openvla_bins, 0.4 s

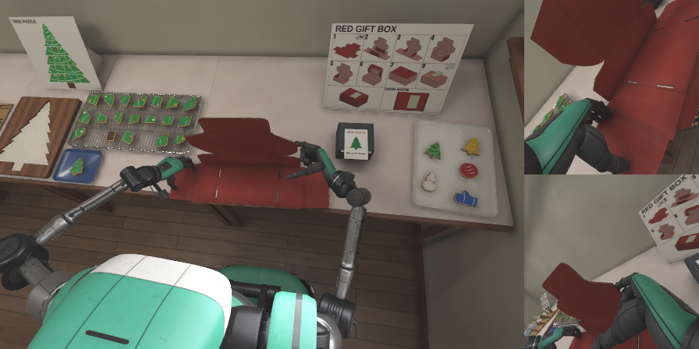R 91 -48 860, -94 -3 34, 15 -93 33, 67, tips 15 -12 123, 15 96 126, 6 44 74, -10 40 66, -21 39 60. L -293 13 1063, 13 36 92, -61 76 -22, 81, tips 15 1 124, 21 -95 125, 4 -96 125, -12 -95 122, -27 -94 107. Base. Camera 1764, -12 -37 -92

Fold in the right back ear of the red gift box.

127 157 124 146 128 120 180 128 128 128 128 129 128 128 128 128 128 128 128 128 128 128 128 128 128 128 128 128 173 128 128 128 128 128 128 128 129 128 128 128 128 128 128 128 128 128 128
